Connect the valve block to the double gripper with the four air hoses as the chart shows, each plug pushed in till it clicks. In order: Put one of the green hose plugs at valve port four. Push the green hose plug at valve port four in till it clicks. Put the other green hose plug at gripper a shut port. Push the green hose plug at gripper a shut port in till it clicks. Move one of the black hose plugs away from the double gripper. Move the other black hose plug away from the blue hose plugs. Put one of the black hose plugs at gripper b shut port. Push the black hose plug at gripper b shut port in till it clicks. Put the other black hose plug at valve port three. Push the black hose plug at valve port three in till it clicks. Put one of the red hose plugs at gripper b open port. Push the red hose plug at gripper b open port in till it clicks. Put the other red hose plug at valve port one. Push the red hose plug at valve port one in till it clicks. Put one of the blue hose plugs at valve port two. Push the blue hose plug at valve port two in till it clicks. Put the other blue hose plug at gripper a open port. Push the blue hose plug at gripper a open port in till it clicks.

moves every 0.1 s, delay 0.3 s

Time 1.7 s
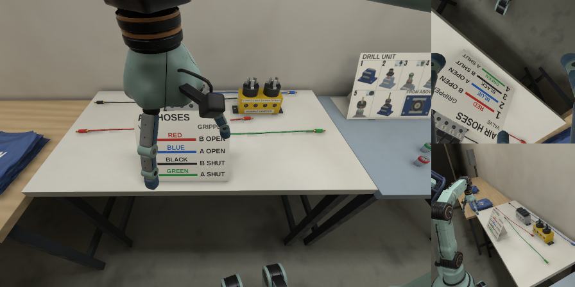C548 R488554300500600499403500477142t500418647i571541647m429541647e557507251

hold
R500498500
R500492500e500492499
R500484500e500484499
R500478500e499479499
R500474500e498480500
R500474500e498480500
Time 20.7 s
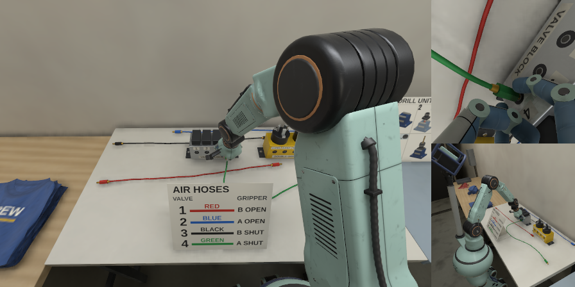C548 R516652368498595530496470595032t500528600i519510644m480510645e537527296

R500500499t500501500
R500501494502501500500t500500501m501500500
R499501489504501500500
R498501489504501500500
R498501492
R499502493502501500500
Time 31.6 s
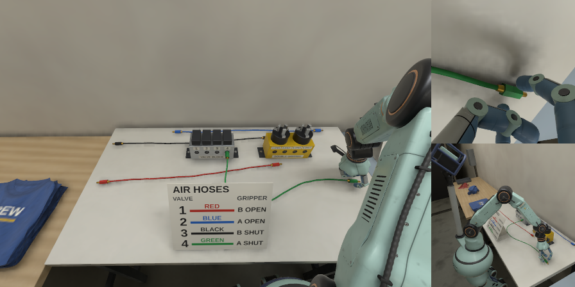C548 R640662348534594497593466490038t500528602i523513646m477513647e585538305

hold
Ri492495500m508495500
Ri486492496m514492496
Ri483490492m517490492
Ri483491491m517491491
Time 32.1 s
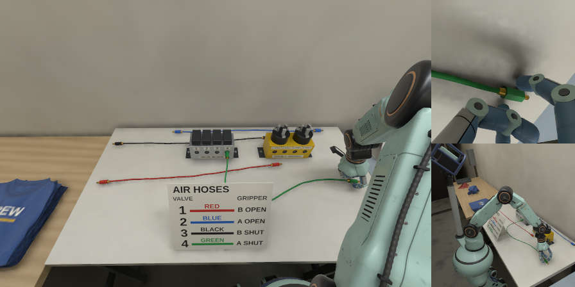C548 R640663348534594497593466490036t500528602i522512647m478513647e585538305

Ri484491489m516492489
Ri483494489m518494489
Ri483497490m517497490
Rt500500499
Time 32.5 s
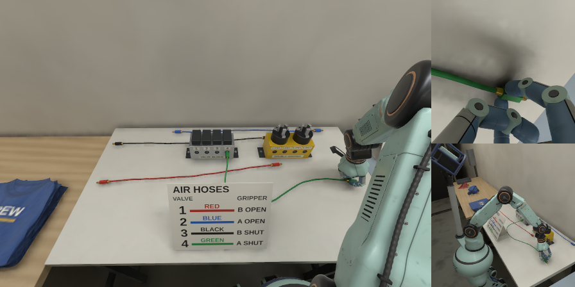C548 R640663348534594497593466490019t500528602i512503643m488503643e585538305

Rt500500498
hold
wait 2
R500496500
R500491500
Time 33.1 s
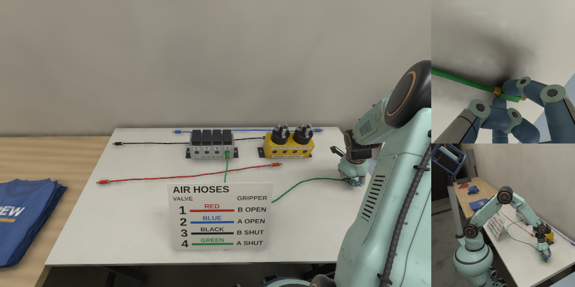C548 R640663348534594497593466490019t500528600i512502642m488501642e585538305

R500486500
R500482500
R500477500
R500475500
R500483500
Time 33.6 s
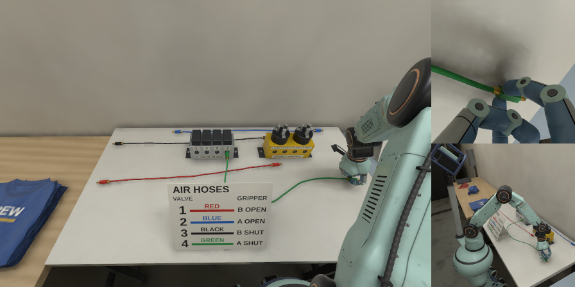C548 R640659348534594497593466490019t500528600i512502642m488501642e584535303

R500494500
hold
R501500500
R500498500
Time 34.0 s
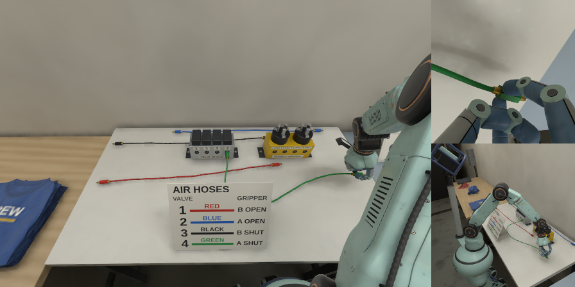C548 R640650348534594497593466490019t500528600i512502642m488502642e582532300

R500490500500499500500
R501481501500496500500
R502471501500491499500
R501465501499486497500
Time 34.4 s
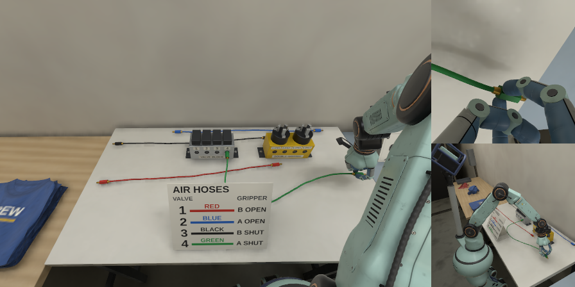C548 R640650348534594497593466490019t500528600i512502642m488502642e582531299

R500462501500484494500
R500461502500483492500
R500462502501484492500
R499461502502484492500
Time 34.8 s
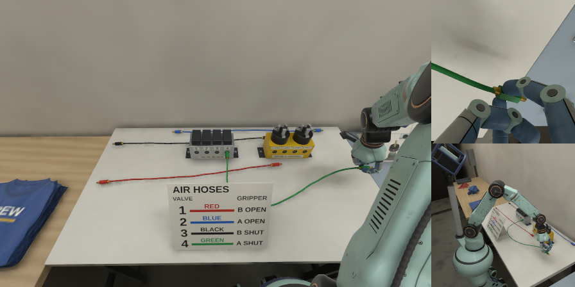C548 R641637349537593502593463505018t500528600i512502642m488502642e577524291

R497462502502484492500
R493463502502483492500
R486467503502483493500
R478472504502483495500
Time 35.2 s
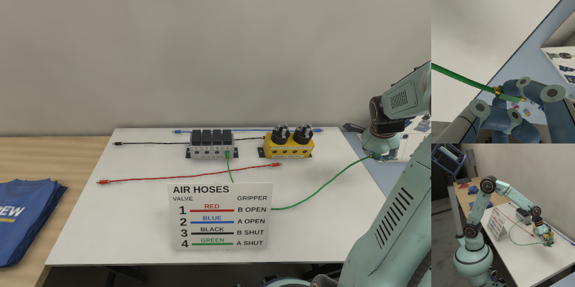C548 R640620350546587515584452525019t500528600i512502642m488502642e570516280

R470488505501482498500
R464504505499482501500
R464516505497482504500
R466521505496482505500
